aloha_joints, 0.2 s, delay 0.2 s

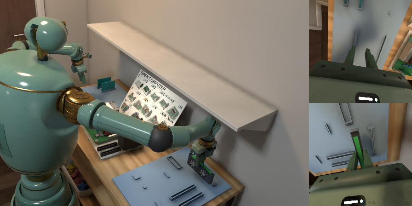R joints 90 75 -94 71 119 -92 -53, 464 -580 112, 1 0 -100, 97 -24 1, 18. L joints 77 65 -73 113 104 -98 64, 484 315 146, 20 -4 -98, -23 -97 0, 29. Torso joints 302. Base. Camera -404 -942 964, 68 51 -53, 66 -75 11
[1.340, 1.131, -1.270, 1.967, 1.811, -1.707, 1.109, 0.26, 1.574, 1.301, -1.648, 1.243, 2.084, -1.603, -0.917, 0.16, 0.302, 0.000, 0.000, 0.000]

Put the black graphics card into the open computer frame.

[1.339, 1.132, -1.270, 1.967, 1.810, -1.707, 1.109, 0.26, 1.577, 1.333, -1.646, 1.294, 2.082, -1.611, -0.895, 0.08, 0.302, 0.000, 0.000, 0.000]
